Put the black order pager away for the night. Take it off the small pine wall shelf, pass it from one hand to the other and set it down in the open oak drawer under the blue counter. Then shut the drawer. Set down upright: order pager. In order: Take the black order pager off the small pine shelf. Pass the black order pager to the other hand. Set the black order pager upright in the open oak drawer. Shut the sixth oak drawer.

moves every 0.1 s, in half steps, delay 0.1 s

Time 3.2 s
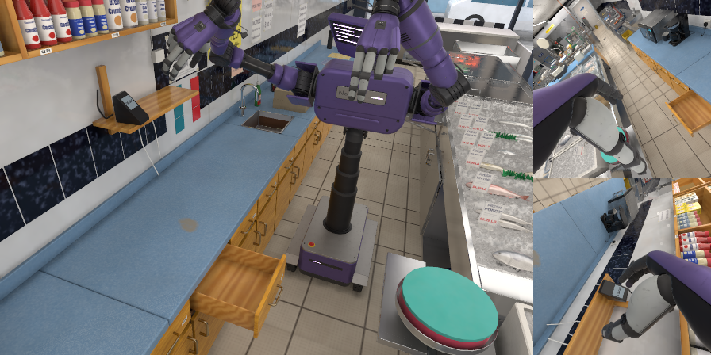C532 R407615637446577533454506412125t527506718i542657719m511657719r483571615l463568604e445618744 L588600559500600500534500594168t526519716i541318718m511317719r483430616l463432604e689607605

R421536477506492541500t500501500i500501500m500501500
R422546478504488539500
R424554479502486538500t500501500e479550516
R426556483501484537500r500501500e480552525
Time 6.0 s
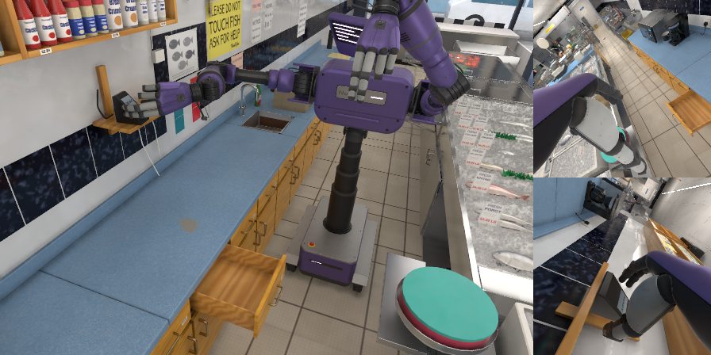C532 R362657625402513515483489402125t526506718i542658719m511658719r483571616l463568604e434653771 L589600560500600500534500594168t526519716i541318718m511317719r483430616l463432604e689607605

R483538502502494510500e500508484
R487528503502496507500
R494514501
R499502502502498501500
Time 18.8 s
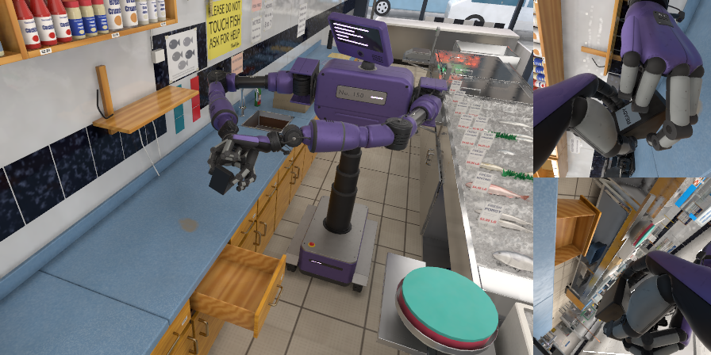C532 R466720591464506407591525467117t526510718i542653719m511653720r483570616l463568605e435671784 L463707576445569453583536457074t526470717i541370719m511370719r482425598l461427589e651663611

R533488576 L520490485498494496500
R539484588 L532488464496490492500
R539490588 L543486447497488487500
R530494574 L549482434497486485500e489480507
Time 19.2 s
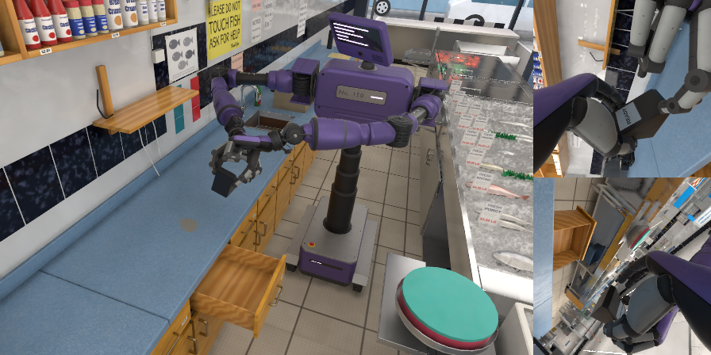C532 R474718608464506407591525466117t526510718i542653719m511653720r483570616l463568605e437666799 L469706567453571448588529462074t526470717i541370719m511370719r482425598l461427589e651658610

R520494555 L554480425497482482500e486474511
R513494534 L556480422495482481500e479482516
L556480422495482481500e471490523
L551482425494482482500e463496529
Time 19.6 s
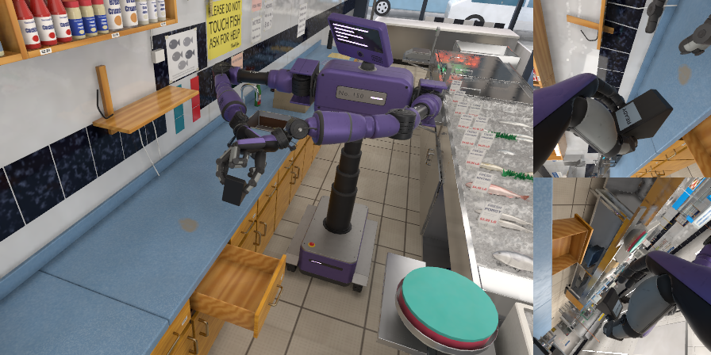C532 R477718616464506407591525466117t526510718i542653719m511653720r483570616l463568605e439665807 L481703548470575441595516472074t526470717i541370719m511370719r482425598l461427589e651649611

L545486436494482482500e454502535
L536486449494484485500e451506538
R501498506 L529486464495488491500
L519488480494494495500
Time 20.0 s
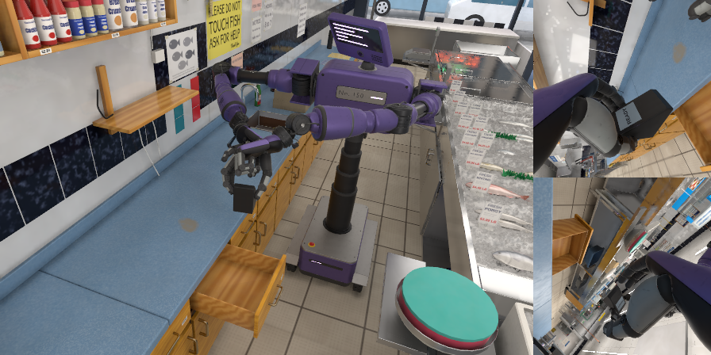C532 R477718616464506407591525466117t526510718i542653719m511653720r483570616l463568605e439665806 L489702536484576437598506481074t526470717i541370719m511370719r482425598l461427589e648646614

hold
L503496505497498500500
hold
hold
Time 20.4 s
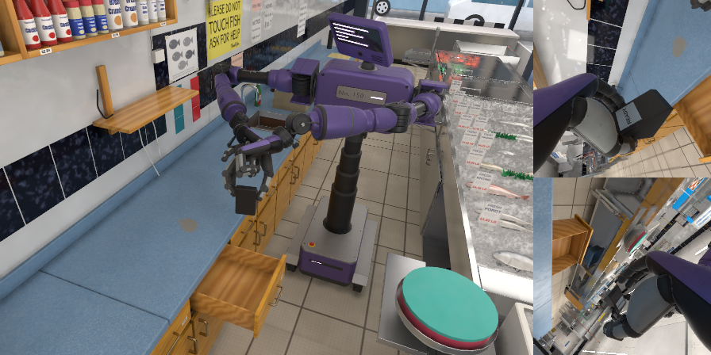C532 R477718616464506407591525467117t526510718i542653719m511653720r483570616l463568605e439665807 L490702534486575436598504483074t527470717i541369719m511370719r482425598l461427589e647646615

hold
hold
R497502503
L506494508
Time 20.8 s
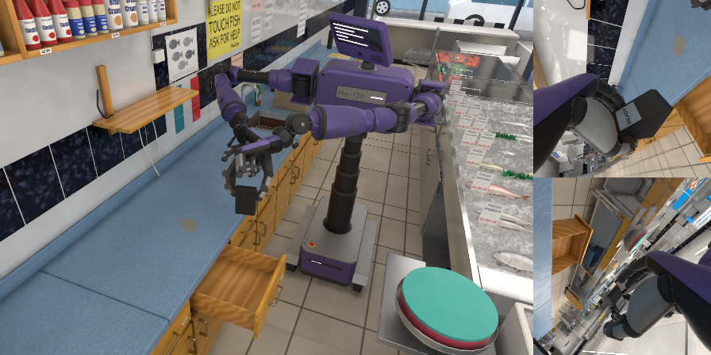C532 R477718616464506407591525467117t526510718i542653719m511653720r483570616l463568605e439665807 L490701534486575436599504483074t527470717i541369719m511370719r482425598l461427589e647646615

hold
hold
hold
hold
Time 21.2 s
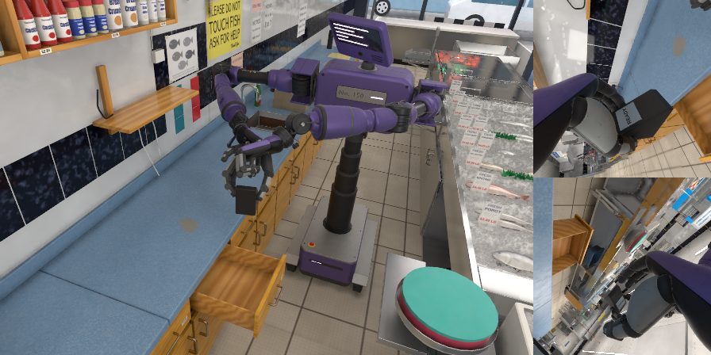C532 R477718616464506407591525467117t526510718i542653719m511653720r483570616l463568605e439665807 L490702534486575436598504483074t527470717i541369719m511370719r482425598l461427589e647646615

R497506503 L503498503e464538525
R497518503 L504508501e464558522
R496530505e493532474 L506524502501500498500e468576517
R499532502e492540472 L505532504e470580514
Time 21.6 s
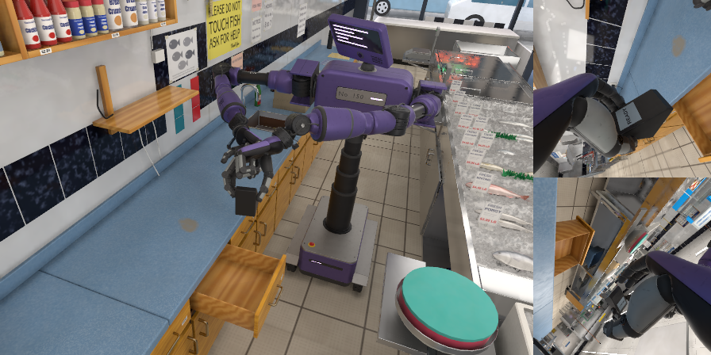C532 R476722616464506407591525466117t526510718i542653719m511653720r483570616l463568605e439668807 L490704533486576436598503483074t527470717i541369719m511370719r482425598l461427589e646652615

R502542504e492550472 L506542505e471586513
R500546503e492554472 L502546507e476586511
R499558504e491556470 L503552505e474588510
R500556503e491554470 L502552504e476584511
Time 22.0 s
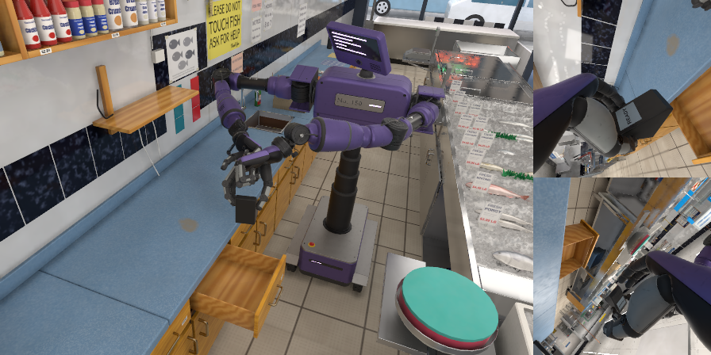C532 R476732616464507407591525467117t526510718i542653719m511653720r483570616l463568605e439675806 L490714533486576436598503483074t527470717i541369719m511370719r482425598l461427589e646664613

R500546503e492552472 L503546505e474574513
R500540503500500500500e492550472 L503536505e474566513
R499542504e493548474 L503534505e474562513
R500542503e492548472 L502540507e474562513
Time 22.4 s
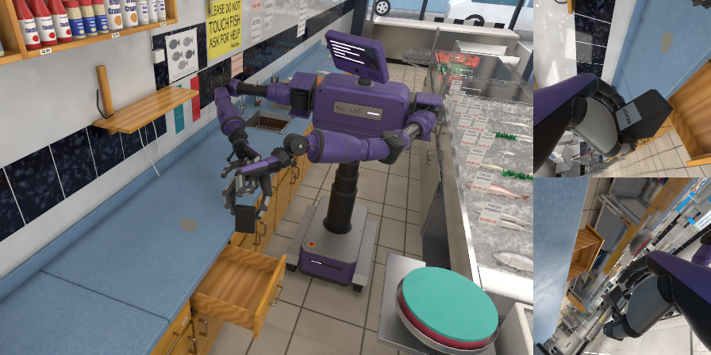C532 R476743616464507407591525467117t526510718i542653719m511653720r483570616l463568605e438687806 L490726533486576436598504483074t527470717i541369719m511370719r482425598l461427589e646683610

R499540502e492546472 L502540504e474560513
R502538501e492544472 L502536504e476556511
R503534503e492544472 L502530504e476550511
R502540504e492544472 L503534505e477554509
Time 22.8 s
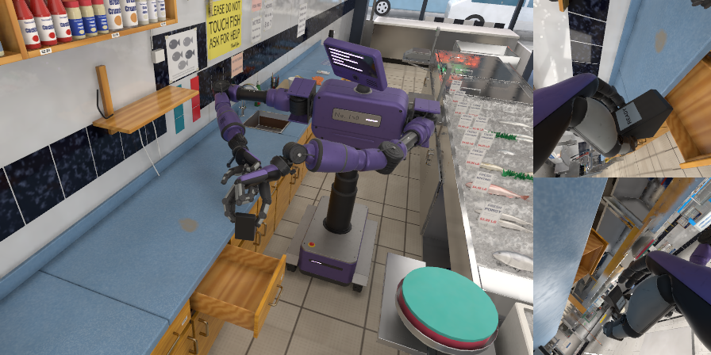C532 R476752616464507407591525467117t526510718i542653719m511653720r483570616l463568605e438695805 L490735533486576436598504483074t527470717i541369719m511370719r482425598l461427589e646695608

R499536504e492542475 L503532505e478552508
R499534502e492542475 L502532504e478550508
R500536503e492544475 L502532504e478552508
R499536504e493548477 L502536504e478556508
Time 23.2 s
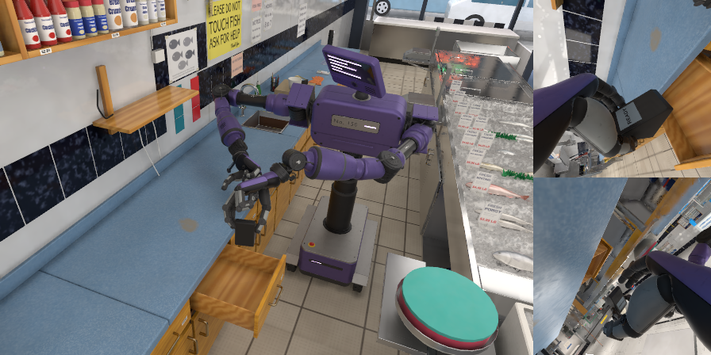C532 R476760616464508407591525467117t526510718i542653719m511653720r483570616l463568605e438700804 L490742532486575436598504483074t527470717i541369719m511370719r482425598l461427589e646703607

R497536503e494550479 L502542504e479560506
R497538503e494552479 L503540503500498500500e479560506
R499538504e492554478 L501534506e481556505
R500540503e492556478 L502536504e481558505
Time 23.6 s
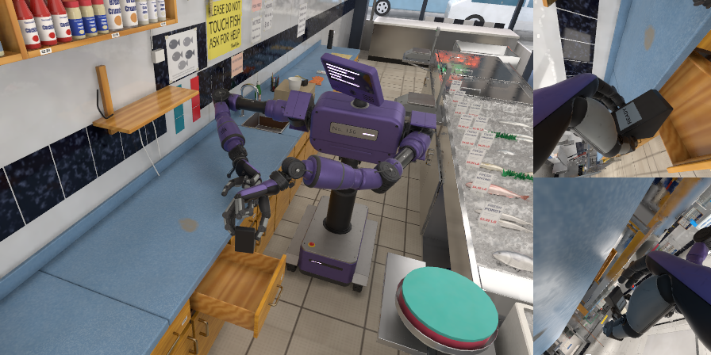C532 R476770616464507407591525467117t526510718i542653719m511653720r483570616l463568605e437709803 L490753533486576436599504483074t527470718i541369719m511370719r482425598l461427589e646719604

R499540504e492554478 L503536503e481560505
R497538503e494554479 L502536504e481562505
R497534503e494552482 L502530504e479558504
R499524502e494546482 L501520506e481550505
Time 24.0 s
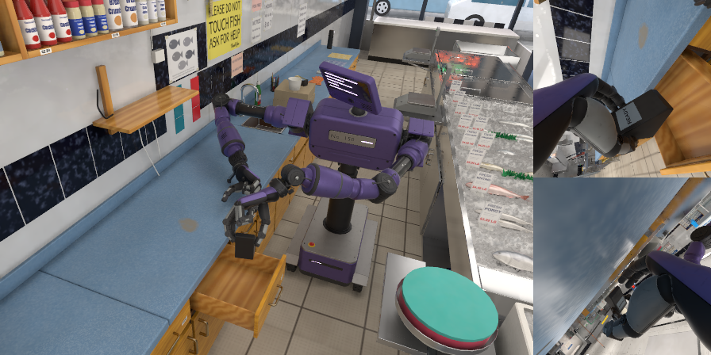C532 R476779616464507407591525467117t526510718i542653719m511653720r483570616l463568605e437716802 L490762532486576436599504483074t527470718i541369719m511370719r482425598l461427589e645733602

R499516504 L501508506498500499500e480536509
Le480520515
hold
R504498498493498499500 L502494504
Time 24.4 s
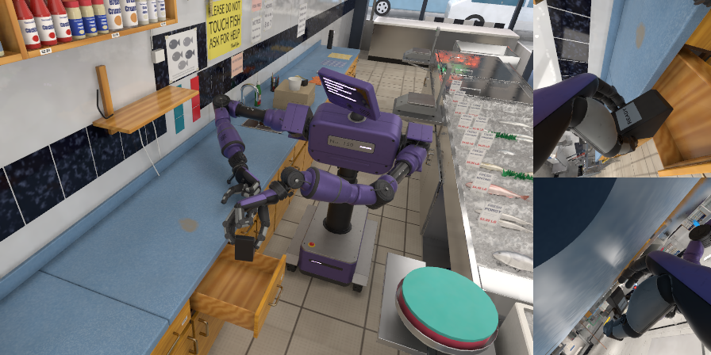C532 R475781617464509407591526467117t526510718i542653719m511653720r483570616l463568605e438716803 L490762533486575436598504483074t527470718i541369719m511370719r482425598l461427589e644738602

hold
hold
L503500503
L502516504
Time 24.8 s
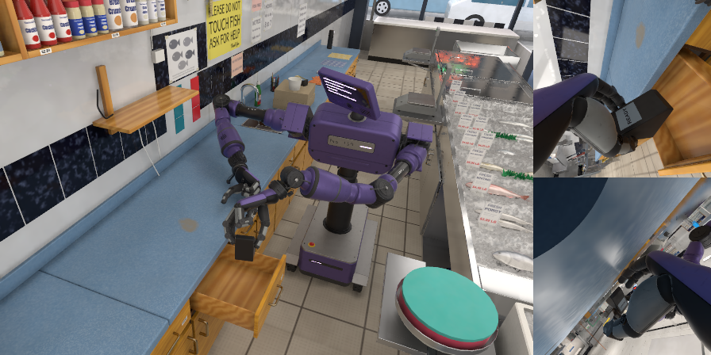C532 R475781617464509407591526467117t526510718i542653719m511653720r483570616l463568605e438716803 L490763533487575436599503483074t527470718i541369719m511370719r482425598l461427589e644738602

L500538503e500508503
L500568503502500501500e509504495
L500586500e513500490
L500592503503500503500e512500492
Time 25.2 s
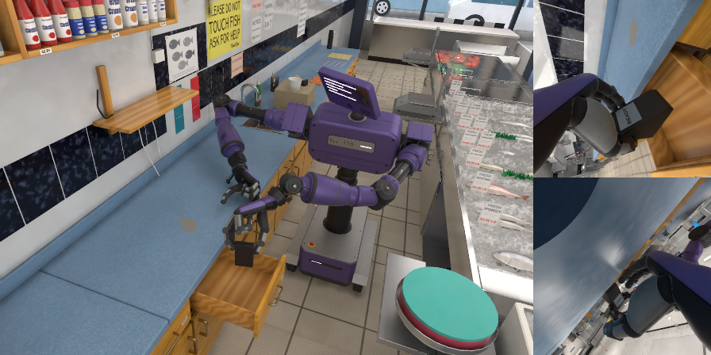C532 R476780617464508407591526467117t526510718i542653719m511653720r483570616l463568605e438717803 L489777533487575435599503484074t527470718i541369719m511370719r482425598l461427589e647738600

L503598503504500501500e507500495
L505594504e503504500
L507596504506502502500e496526507
L507598498507502501500e489550517
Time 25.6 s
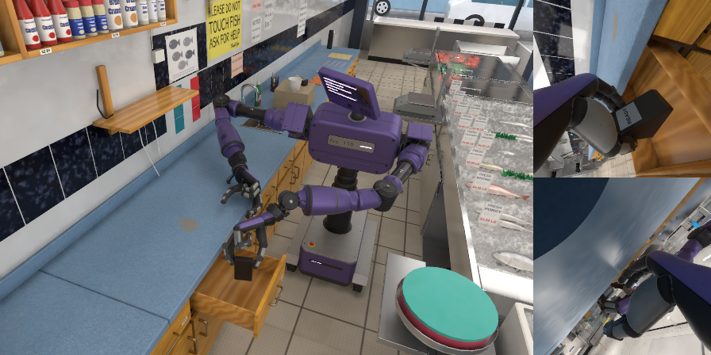C532 R475781617464510407591526467117t526510718i542653719m511653720r483570616l463568605e438715804 L489799533488576436599504485074t527470718i541369719m511370719r482425598l461427589e649739598

L507594495e481558523
L503574500504502501500e481550523
L503544503e484536520
R496500502498502496500 L506490505500500500500
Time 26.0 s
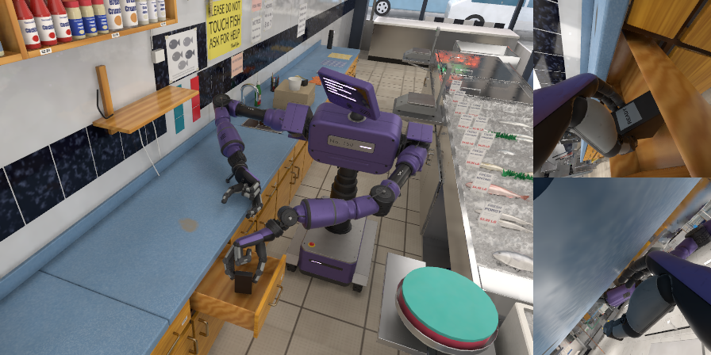C532 R475780618464511407591527468117t526510718i542653719m511653720r483570616l463568605e438714804 L490816531487578438599504485074t527470718i541369719m511370719r482425598l461427589e648747600

hold
hold
hold
hold
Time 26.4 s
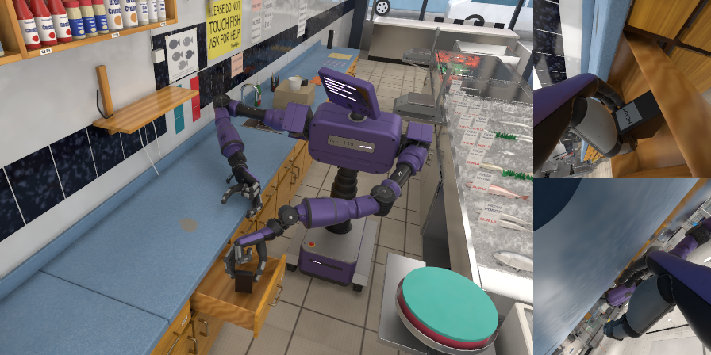C532 R475781617464510407591527468117t526510718i542653719m511653720r483570616l463568605e438716803 L490813531488578438599504485074t527470718i541369719m511370719r482425598l461427589e649746600

R501482506 L502500504
R498462509 L501502506
R498442512 L502504504501500498500
R499428514 L503506503503500500500
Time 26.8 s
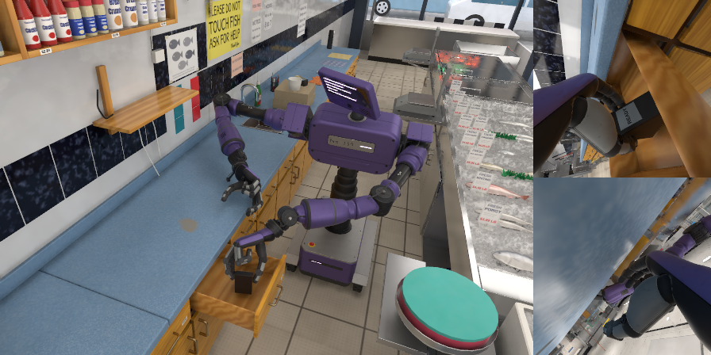C532 R475774618464509407591527468117t526510718i542653719m511653720r483570616l463568605e439712805 L490815531488578438599503485074t527470718i541369719m511370719r482425598l461427589e648746601

R500420516 L503504505
R501422514 L503506505
R498440512 L503506505
R498462509 L503506505502502501500
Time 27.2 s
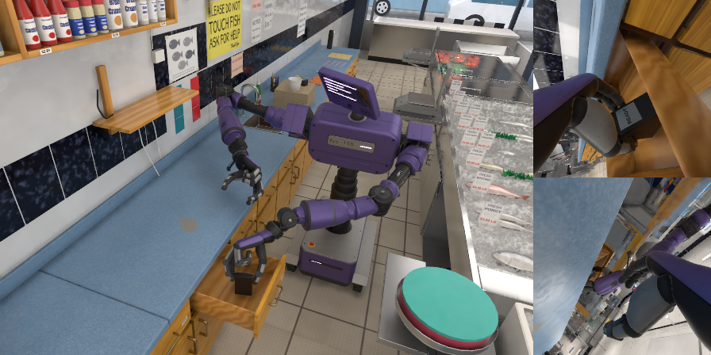C532 R476760620464510407591527468117t526510718i542653719m511653720r483570616l463568605e442702809 L490817531488578439599503485074t527470718i541369719m511370719r482425598l461427589e647747601

R499480504
L502502504
L502502504501500498500
hold
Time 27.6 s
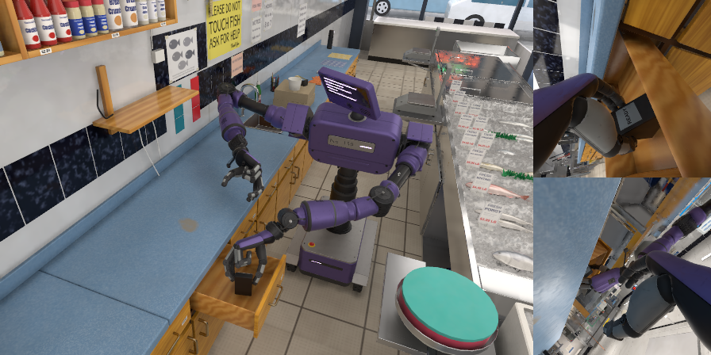C532 R476756620465510407591527468117t526510718i542653719m511653720r483570616l463568605e443700810 L490817531488579440599504485074t526470717i541370719m511370719r482425598l461427589e648748601

Lt501473496i500512498m499512497r500499499
hold
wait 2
R496498505
hold
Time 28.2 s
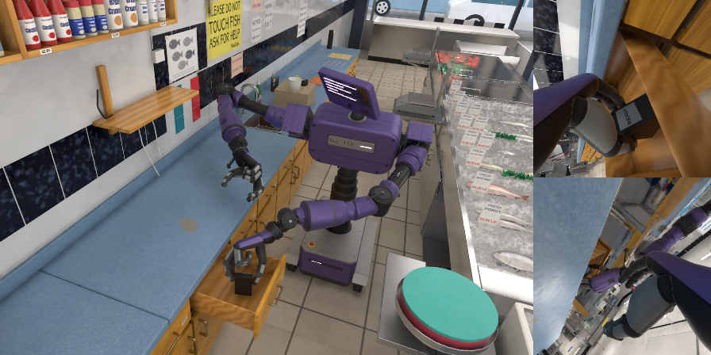C532 R476756620464509407591527468117t526510718i542653719m511653720r483570616l463568605e443700810 L490817531488579440599504485074t526470718i541370719m511370719r482425598l461426589e647748601

hold
hold
L505500504500500500500t501486498i500506499m500506498
L503496505t500501500i500501500m500501500l500500501
Lt500502500i500499500m500499500l500500501
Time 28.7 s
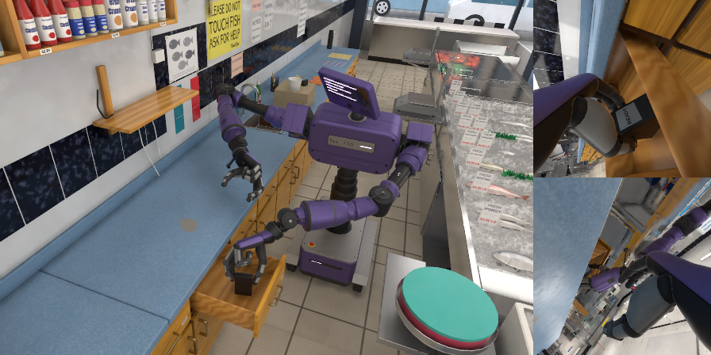C532 R476756619465509407591527468117t526510718i542653719m511653720r483570616l463568605e443700810 L490817532488579439599504485076t526471718i541369719m511369719r482425598l461427589e648748601

Lt500502500i500497500m500498500l501500500
Lt500502500i500496500m500496500l501500500
Lt500506500i500492500m500492500r500501503l501501503
Lt501514500i500485500m500484500r500500506l502504509
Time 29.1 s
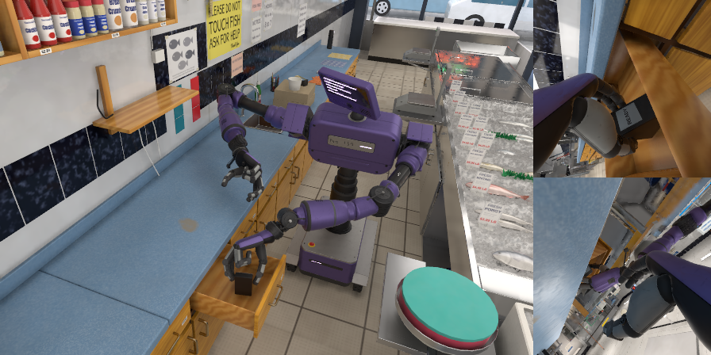C532 R476756619464509407591527468117t526510718i542653719m511653720r483570616l463568605e443700810 L490817532488579440599504485085t526475718i541364719m511364719r482425599l461427590e648748601

L505494504t501513500i500485500m500485500r500502506l501502506
L505484509r501506507l502504506
L506468515r500504507l502503505
L507438526r500503506l502502505
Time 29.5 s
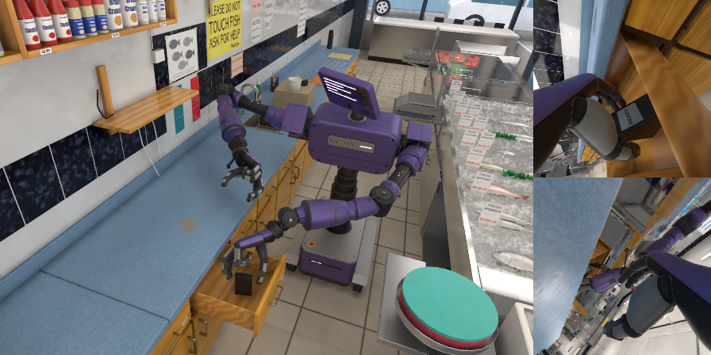C532 R476756619465509407591527468117t526510718i542653719m511653720r483570616l463568605e443700810 L490814533487579440599504485112t526488718i542349719m511349719r483430609l463432599e649747600

L513416531r500500504l501500503e507466488
L531410528r500500504l500499502e525456476
L547420518l500499502e537442471
L548444508r500499503l500499502e531454478
